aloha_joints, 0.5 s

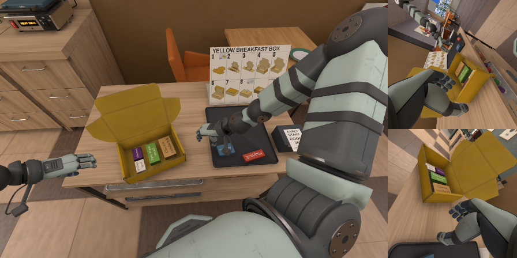R joints 139 38 -4 134 -10 16 -70, 398 -217 859, 0 1 -100, 81 59 0, 46, tips 13 10 105, 18 69 105, 3 69 106, -11 69 102. L joints 139 36 -8 112 -31 -28 -110, 450 220 913, 26 -16 -95, 0 99 -17, 48, tips 13 -9 105, 18 -69 105, 3 -70 105, -10 -70 102. Torso joints 707. Base. Head -25 55. Camera 119 -30 1429, 52 -24 -82, -42 -91 0
[2.425, 0.626, -0.141, 1.951, -0.543, -0.486, -1.924, 0.60, 0.013, -0.009, 0.105, 0.018, -0.069, 0.105, 0.003, -0.070, 0.105, -0.010, -0.070, 0.102, 2.434, 0.658, -0.067, 2.333, -0.177, 0.285, -1.230, 0.58, 0.013, 0.010, 0.105, 0.018, 0.069, 0.105, 0.003, 0.069, 0.106, -0.011, 0.069, 0.102, 0.707, 0.000, 0.000, 0.000, -0.435, 0.960]

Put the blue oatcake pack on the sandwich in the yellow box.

[2.421, 0.626, -0.140, 1.949, -0.543, -0.484, -1.926, 0.60, 0.013, -0.008, 0.105, 0.018, -0.070, 0.105, 0.003, -0.070, 0.105, -0.010, -0.070, 0.102, 2.420, 0.729, -0.142, 2.395, -0.132, 0.555, -1.023, 0.58, 0.013, 0.010, 0.105, 0.018, 0.069, 0.105, 0.003, 0.070, 0.106, -0.011, 0.069, 0.102, 0.708, 0.000, 0.000, 0.000, -0.435, 0.960]
